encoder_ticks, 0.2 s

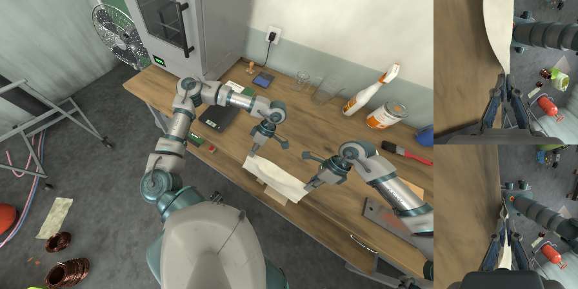R joints 111 37 -102 101 -59 98 -33, 416 -159 989, -38 -3 -93, -92 -8 38, 3. L joints 108 34 -97 105 -58 93 -14, 387 100 987, -38 -4 -93, -92 -9 38, 3. Torso joints 305. Base. Camera 83 42 1589, 34 31 -89, 66 -75 0
3309,2472,890,3195,1378,3164,1677,3,3273,2430,946,3244,1392,3105,1889,3,305,0,0,2048

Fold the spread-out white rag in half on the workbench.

3281,2426,881,3086,1365,3182,1614,5,3247,2403,937,3147,1377,3129,1824,0,307,0,0,2048
